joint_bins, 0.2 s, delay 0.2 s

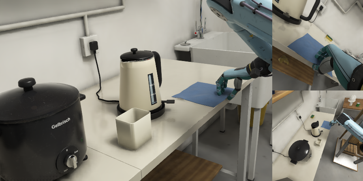R joints 101 64 -55 110 126 80 -131, -160 -560 829, 0 -32 -95, 0 -95 32, 24, tips 15 27 124, 21 66 125, 4 67 125, -12 67 122, -28 69 109. Torso joints 596. Camera 865 -147 1276, -71 -61 -36, -63 78 -7

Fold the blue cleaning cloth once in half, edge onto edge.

124 129 124 122 116 120 140 64 128 128 128 128 128 128 128 128 128 128 128 128 128 128 128 128
